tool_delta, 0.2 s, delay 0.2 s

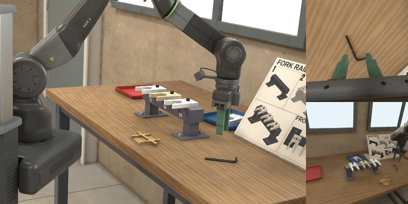R 230 435 1416, 0 100 0, 41 0 91, 36. Base. Camera 529, 2 25 97, 100 -6 0

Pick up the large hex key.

R479493524500500472495
